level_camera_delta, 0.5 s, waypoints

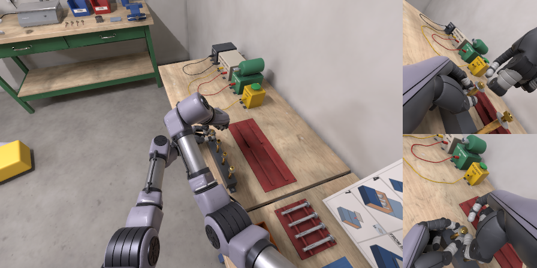R 46 543 452, 0 100 0, 70 0 72, 13, tips 15 27 108, 23 66 109, 5 43 74, -11 40 66, -27 38 60. L 47 587 454, 99 15 2, 2 0 -100, 1, tips 15 -40 124, 21 -55 124, 5 -57 125, -12 -43 55, -28 -40 51. Base. Head -16 52. Camera 1457, 0 78 62, 100 0 0

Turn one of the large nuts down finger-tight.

R498488501500457500501t500499500i500501500m500500500r500500500l500500500 L494501500500500501531t500516500i501486501m500487500r500502509l500502507 B500500500
